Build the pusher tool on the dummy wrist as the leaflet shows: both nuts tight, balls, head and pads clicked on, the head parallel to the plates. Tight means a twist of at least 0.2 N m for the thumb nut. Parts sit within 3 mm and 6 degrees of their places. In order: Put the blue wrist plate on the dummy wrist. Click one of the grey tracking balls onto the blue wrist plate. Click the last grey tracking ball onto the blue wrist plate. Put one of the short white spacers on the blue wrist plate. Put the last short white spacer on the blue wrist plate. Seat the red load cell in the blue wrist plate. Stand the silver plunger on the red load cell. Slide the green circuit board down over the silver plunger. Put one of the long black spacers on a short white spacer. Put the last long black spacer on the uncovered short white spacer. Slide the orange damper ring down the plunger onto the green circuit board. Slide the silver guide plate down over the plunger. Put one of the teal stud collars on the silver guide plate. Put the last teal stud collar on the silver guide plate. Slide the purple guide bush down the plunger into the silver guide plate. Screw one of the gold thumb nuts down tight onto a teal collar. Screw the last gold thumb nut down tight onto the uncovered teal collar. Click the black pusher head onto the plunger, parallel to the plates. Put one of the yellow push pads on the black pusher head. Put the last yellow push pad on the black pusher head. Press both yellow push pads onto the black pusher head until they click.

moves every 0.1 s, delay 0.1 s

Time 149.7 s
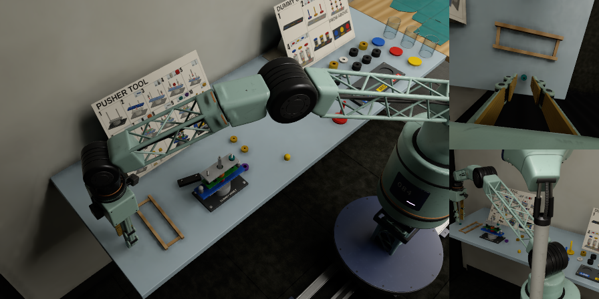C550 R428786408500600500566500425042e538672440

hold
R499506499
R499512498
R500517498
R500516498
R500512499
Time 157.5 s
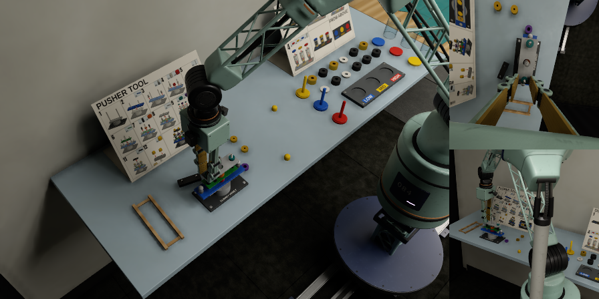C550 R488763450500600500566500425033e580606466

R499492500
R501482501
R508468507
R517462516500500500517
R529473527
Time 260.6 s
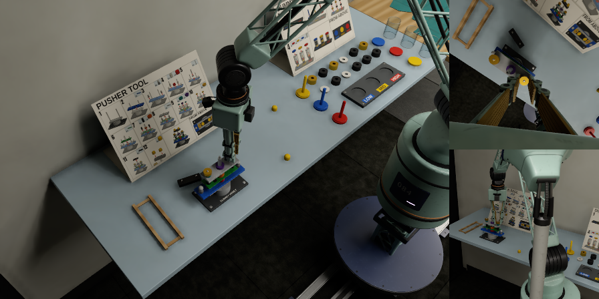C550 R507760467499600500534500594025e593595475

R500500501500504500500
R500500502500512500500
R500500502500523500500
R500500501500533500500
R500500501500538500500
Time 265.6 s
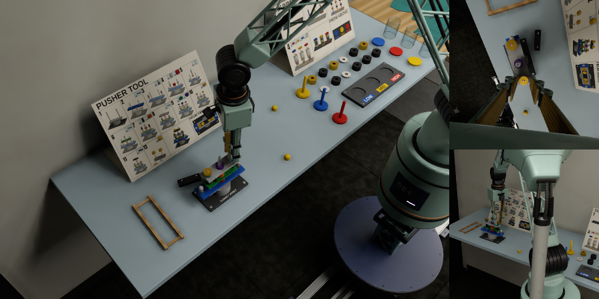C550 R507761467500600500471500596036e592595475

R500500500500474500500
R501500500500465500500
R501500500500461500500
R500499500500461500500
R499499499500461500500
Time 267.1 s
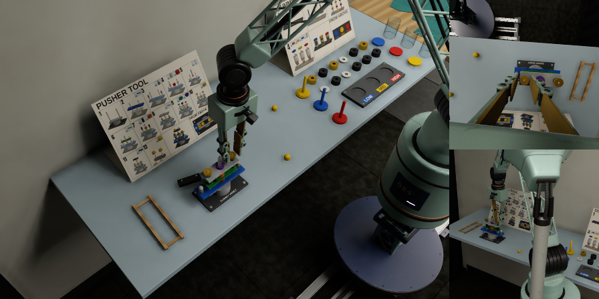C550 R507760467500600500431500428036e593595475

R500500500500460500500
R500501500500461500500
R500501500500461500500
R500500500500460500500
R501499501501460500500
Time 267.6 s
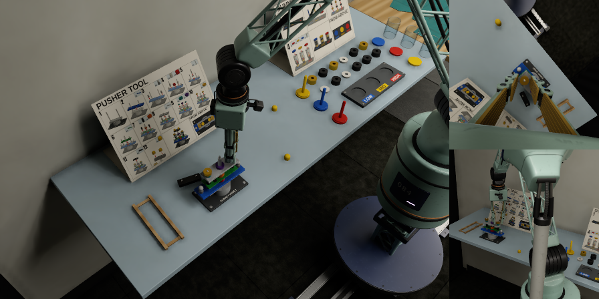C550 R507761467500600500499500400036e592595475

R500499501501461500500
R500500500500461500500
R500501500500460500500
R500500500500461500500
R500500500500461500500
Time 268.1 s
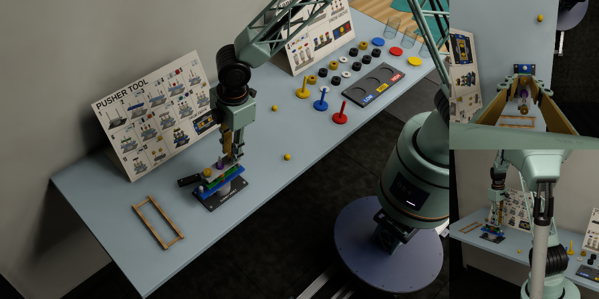C550 R507761467500600501568500427036e593595475

R500500500500460500500
R500500499500461500500
R500499499500461500500
R500499500500461500500
R500500500500461500500
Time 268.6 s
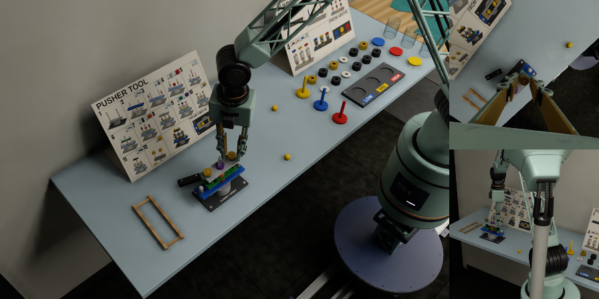C550 R507760467500600501600500493036e593595475

R500501500500461500500
R500501500500464500500
R500501500500472500500
R500500500500483500500
R500500499500493500500
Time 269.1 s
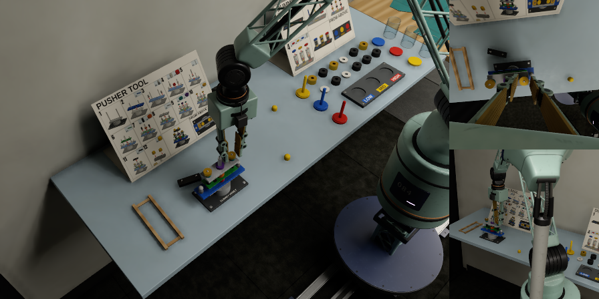C550 R507761467500600500585500553036e592595475

hold
R500500500500500500500
R500500501500500500464
hold
hold
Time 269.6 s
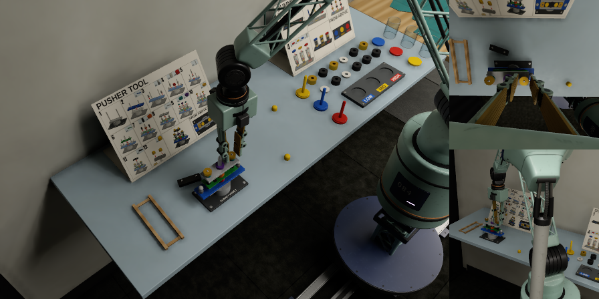C550 R507761467499600500583500556027e592595475

hold
hold
hold
R500500500500503500500
R500500500500511500500
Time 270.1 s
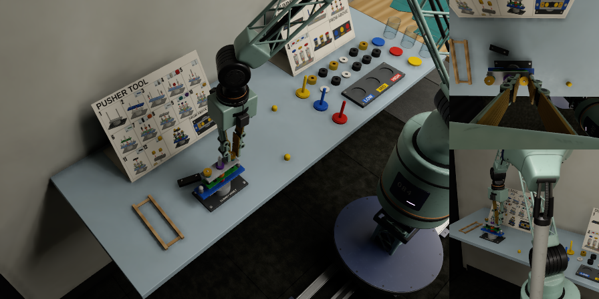C550 R507761467499600500584500555025e592595475

R500500500500520500500
R500500500500530500500
R500500500500537500500
R500500500500539500500
R500500500500539500500
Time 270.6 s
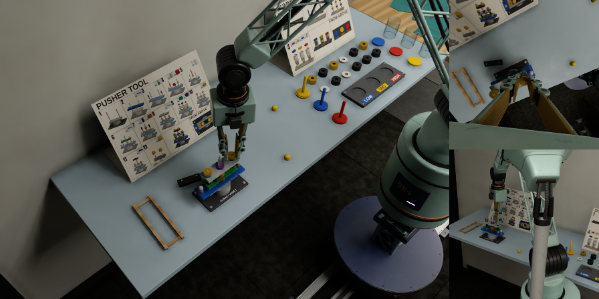C550 R507761467500600501600500501025e592595475

R500500499500539500500
R500500499500539500500
R500500499500538500500
R500500500500538500500
R500500500500539500500
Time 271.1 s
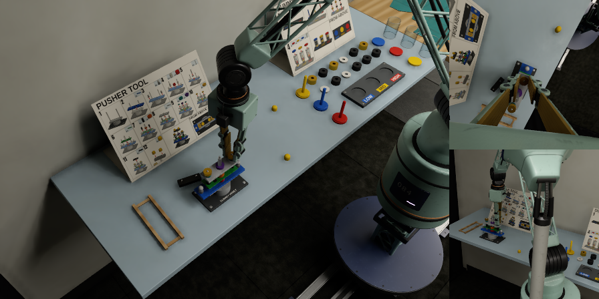C550 R507761467500600501575500433025e593595475

R500500500500539500500
R500500500500539500500
R500500500500539500500
R500500500500539500500
R500500500500538500500
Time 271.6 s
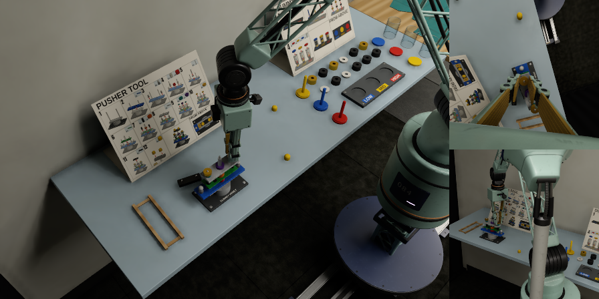C550 R507761467501600501510500400025e592595475

R500500500500538500500
R500499501500539500500
R499499500500540500500
R499499500500539500500
R499500501500539500500
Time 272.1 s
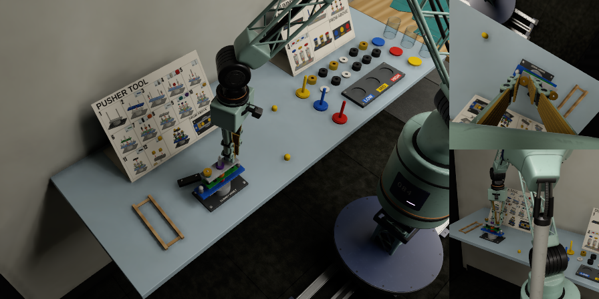C550 R507761466501600500441501419025e592595475

R500500501500540501500
R500500501500540501500
R501500501500540500500
R500499501500541500500
R501499501500541500500
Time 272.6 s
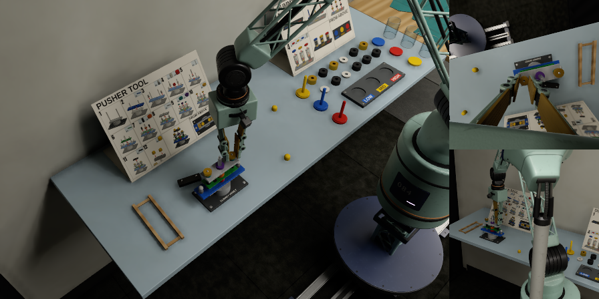C550 R507761466500600500404500472025e593595475

R501499501500541500500
R501499501500537500500
R500499500500528500500
R500499499500518500500
R500499499500510499500
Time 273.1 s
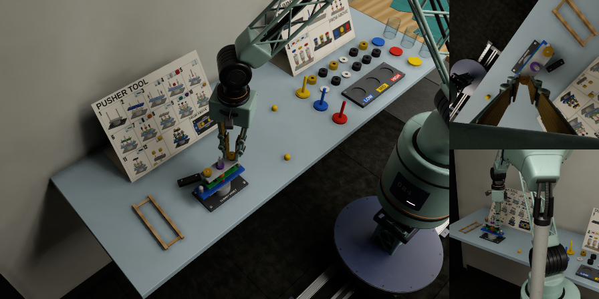C550 R507761467500600500406500535025e593595475

hold
hold
R500500500499501500515
R500500500500501500511
hold
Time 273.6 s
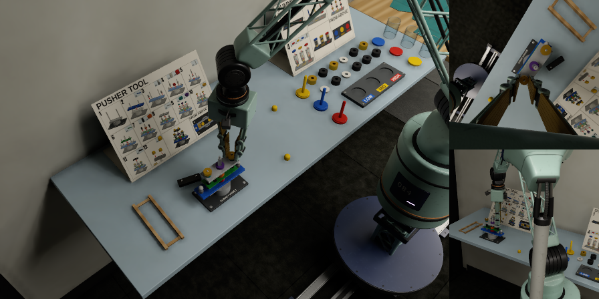C550 R507761467500600500407500537029e592595475

hold
hold
hold
R500492500
R497482501
R489470500500501500500
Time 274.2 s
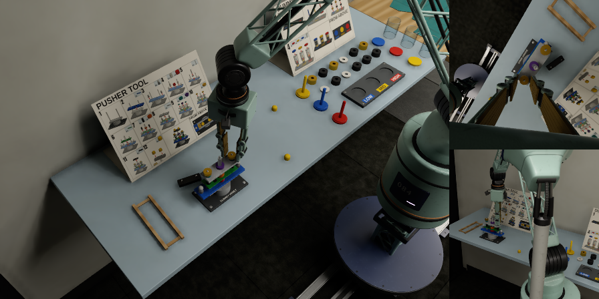C550 R507758467500600500408500538036e594594475

R479467500500504500503
R466477499500510500500
R456492500500516500500
R450507500500518499500
R451515500500519500500
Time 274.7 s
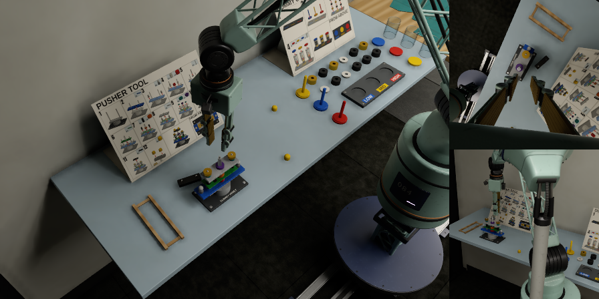C550 R491747467501600500416501554039e586599475

R455524499500519501500
R461532497500519502500
R472540497500519503500
R484545499500518503500
R493544500500516503500
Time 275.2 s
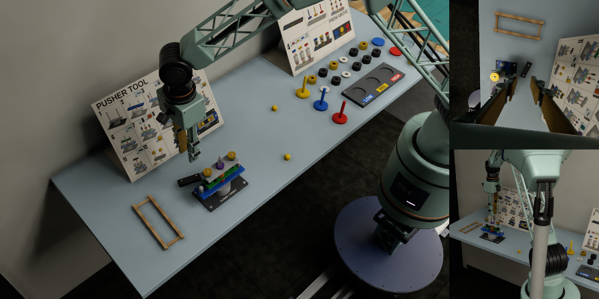C550 R471763466502600500439501580039e567616474

R497540500500515503500
R500532500500512502500
R501524501500509502500
R501517501500506501500
R500510500500504501500
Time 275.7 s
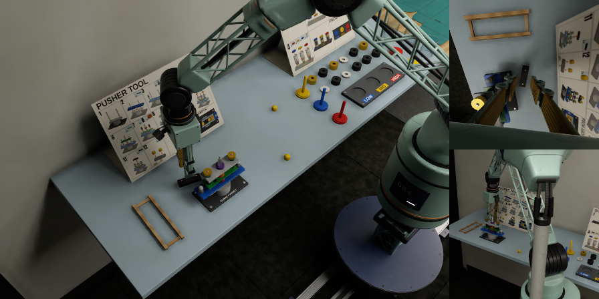C550 R470780466500600500459500591039e561623473

R499504500
R500501500
hold
hold
hold
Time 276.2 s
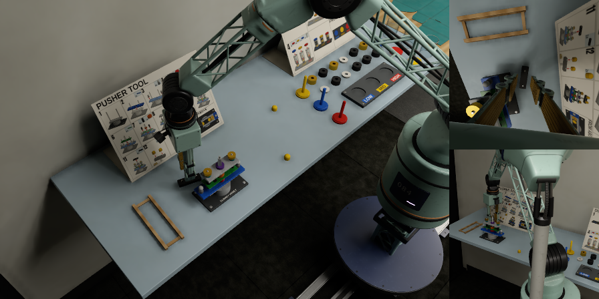C550 R470782466500600500461500592039e561623473

R501508501
R503517502
R502524501
R501525500
R500520500
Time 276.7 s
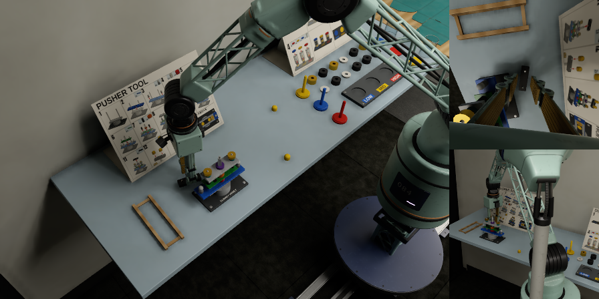C550 R471791466500600500461500592039e558627473

R500512500
R500505500
hold
hold
R500502500500500500490
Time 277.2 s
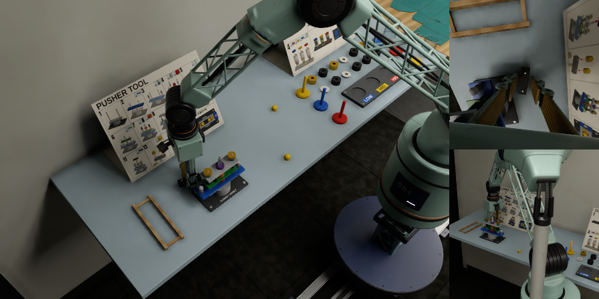C550 R471794466500600500461500592039e556628473

R500502500500500500490
R500502500500500500490
R500501500500500500471
hold
hold
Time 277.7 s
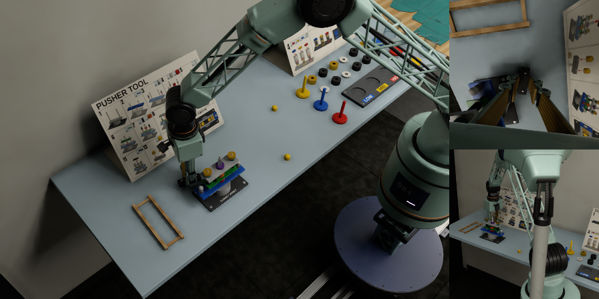C550 R471794466500600500461500592023e556628473

hold
hold
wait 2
R500493500500499500500
R501483500500498500500
R503467501500496500500
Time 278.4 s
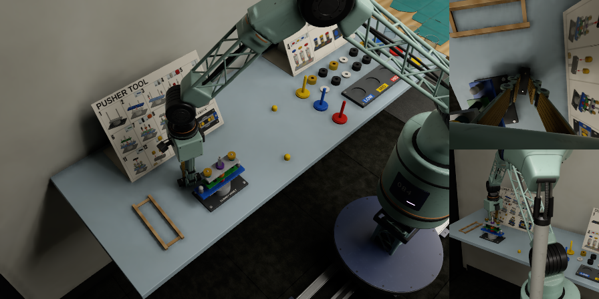C550 R471791466499600500460500592023e558627473

R504456501500494500500
R509451500500492499500
R514453498500491499500
R521457498500492498500
R525459498500492498500
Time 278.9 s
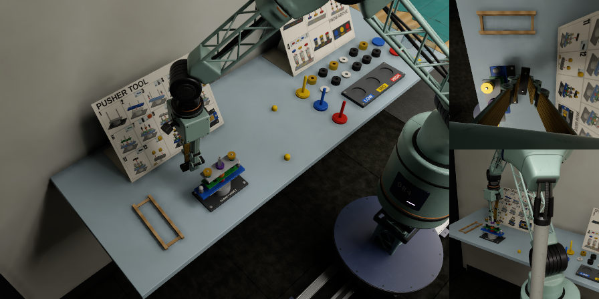C550 R477767466498600499447500585023e572611474

R525462497500492498500
R525465495500492498500
R523468495500493498500
R520473496500495498500
R516480497500496498500
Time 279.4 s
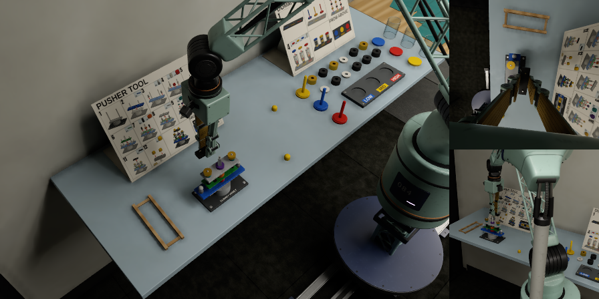C550 R489750464498600499437499578023e586600474

R513489497500497498500
R508498498500498498500
R503503499500498499500
hold
hold
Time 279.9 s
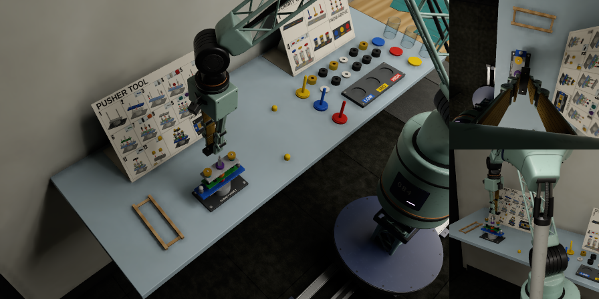C550 R493747463500600499433501575023e591596474

hold
hold
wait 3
R504501495
R509501490
R510502488
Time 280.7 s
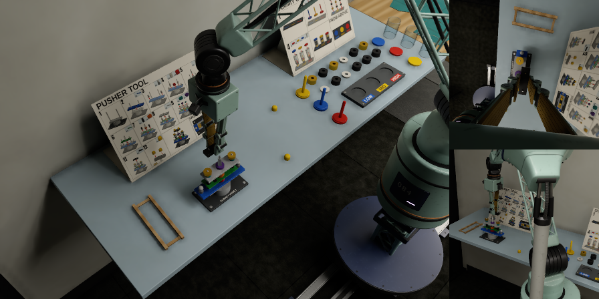C550 R495747461500600499433500575023e592595473

R508503490
R504505494
R502506497
R501507499
R501508500
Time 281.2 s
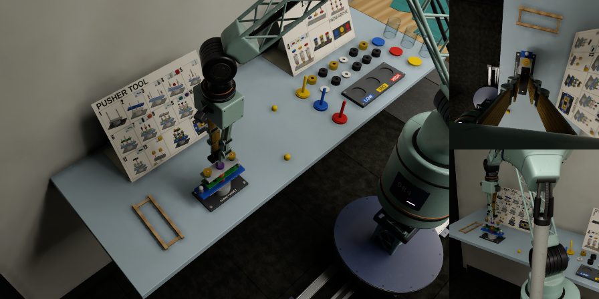C550 R498750458500600499433500575023e592595471

R501508501
R500508501
R500508500
hold
hold
R500510500
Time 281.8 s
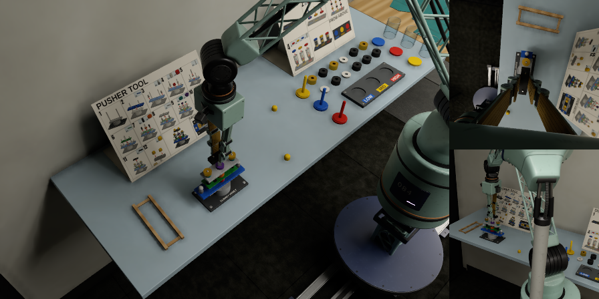C550 R498750458499600499433500575023e592596471

R500512500
hold
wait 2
R500507500
R500501499
R500494499
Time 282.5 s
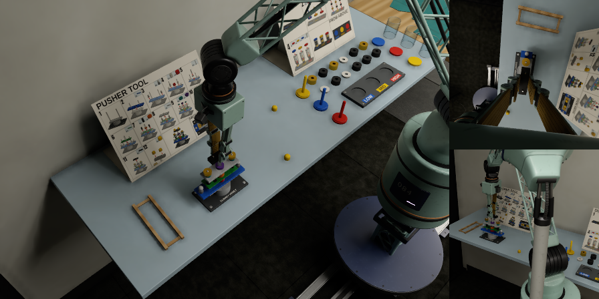C550 R497750458499600499433500575023e592596471

R499487500
R495488506
R490494510
R489500511
R493501508
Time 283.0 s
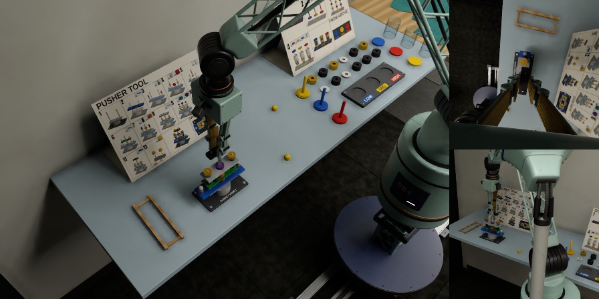C550 R495746461500600499433501575023e591596473

R496503505
R499504502
hold
hold
hold
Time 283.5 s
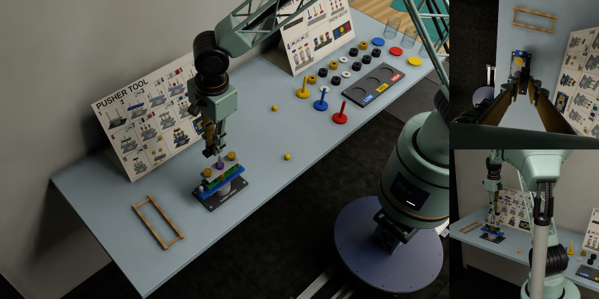C550 R493748463500600499433500575023e590596474

hold
hold
R504501495
R508502491
R509501490
R507501492
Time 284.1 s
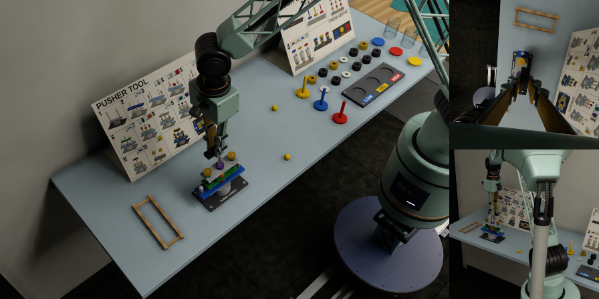C550 R496748460500600499433500575023e592595472

R504503495
R502506498
R501508500
R501507500
R500506500
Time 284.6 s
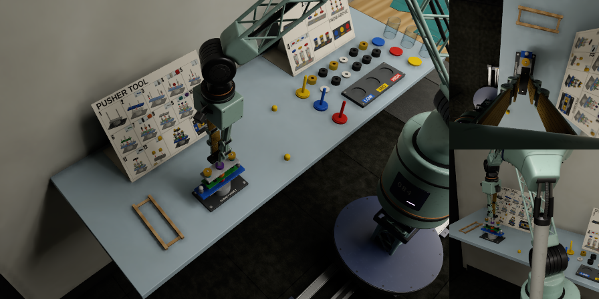C550 R497751459500600499433500575023e591596471

R500506500
R500506500
hold
hold
R500506500
R500508500
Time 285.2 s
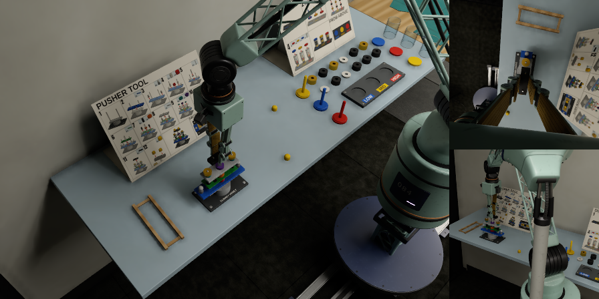C550 R497751459500600499433500575023e591596471

R500508500
R500507499
hold
hold
hold
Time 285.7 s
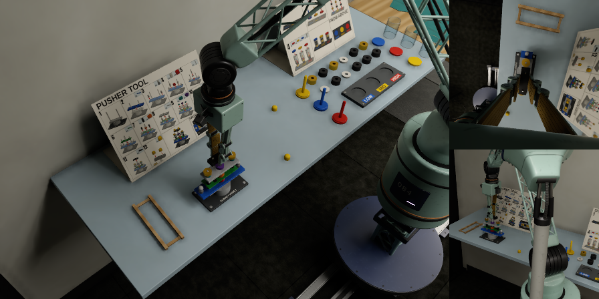C550 R497752458500600499433500575023e590597471

R500503500
R500500500
R500499500
R500497500
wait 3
R499501500
R499503500
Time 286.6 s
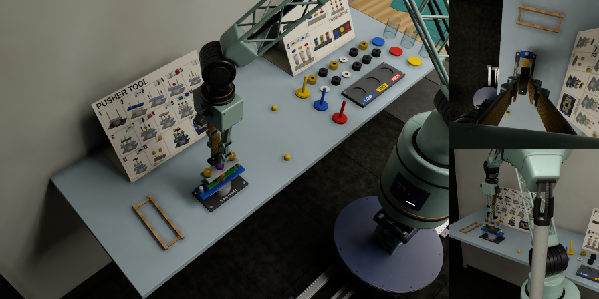C550 R497752458500600499433500575023e591596471

hold
hold
hold
R500501500500500500515
hold
hold
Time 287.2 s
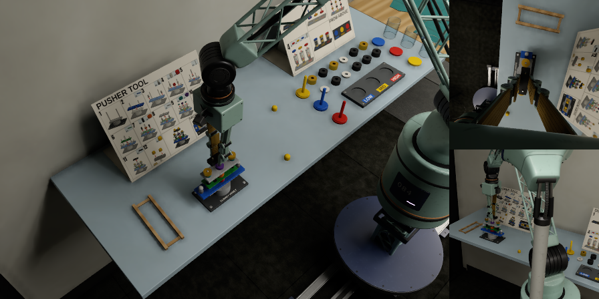C550 R497753458500600499433500575029e590597471

hold
hold
hold
R501493499
R502485500
R509474505
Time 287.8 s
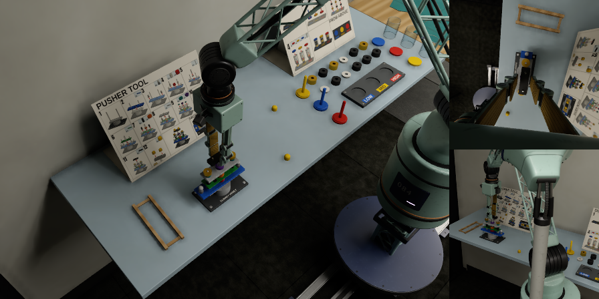C550 R497751458500600499433500575038e592595471

R518470511500497500506
R530484518500491500500
R537505523500485500500
R540521524501482499500
R541525522501482499500
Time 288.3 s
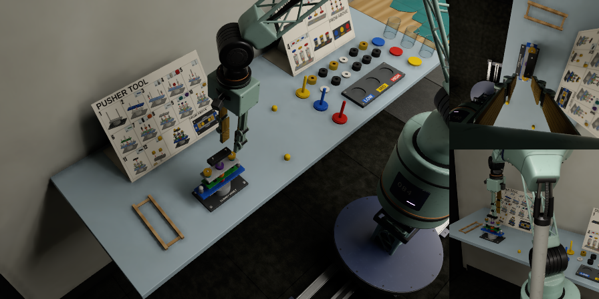C550 R511745467498600499422499563044e605587477

R539526521501482499500
R539525523501482498500
R541524522501482498500
R542524521501483499500
R542524522501483499500
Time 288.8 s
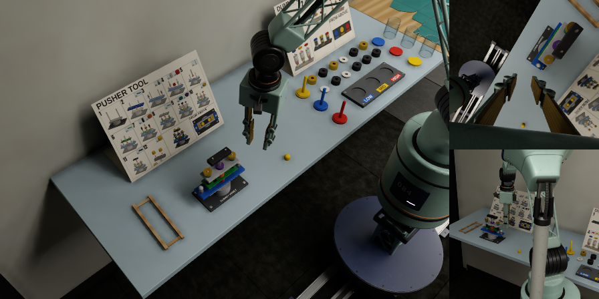C550 R533759478499600499406499533044e611584482

R540525522501482499500
R536525520501483498500
R533523518501485498500
R525524514501487499500
R518524509501488499500
